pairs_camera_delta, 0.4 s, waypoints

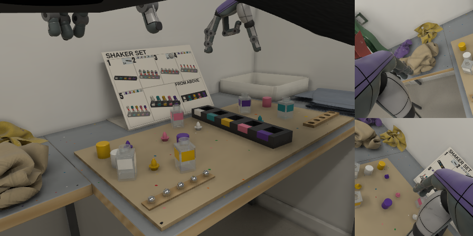R 129 -168 645, 5 95 30, -87 -10 48, 96, tips 15 -12 123, 24 105 124, 6 106 125, -10 40 66. L -77 -106 308, 5 95 30, 87 10 -48, 96, tips 15 12 123, 21 -106 124, 4 -106 125, -13 -107 122. Base. Camera 318, -5 -95 -30

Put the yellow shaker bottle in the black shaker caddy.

R: position x=+0 y=+0 z=-2 rotation rx=+0.1 ry=-0.1 rz=+0.1 thumb thumb_x=+0 thumb_y=+0 thumb_z=+0 index index_x=-1 index_y=+0 index_z=+0 middle middle_x=+0 middle_y=+0 middle_z=+0 ring ring_x=+0 ring_y=+0 ring_z=+0 | L: position x=+0 y=+0 z=-2 | base forward=+8 left=-18 turn_left=+3.4
